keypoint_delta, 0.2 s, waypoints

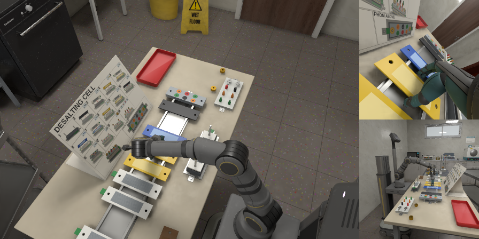R -104 1007 589, 0 100 0, 40 0 92, 66, tips 13 0 104, 18 79 105, 3 79 105. Base. Camera 1033, 0 80 60, 100 0 0

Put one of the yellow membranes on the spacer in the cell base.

R499503500499500497502500505t500500500i500500500m500500500 B500500500
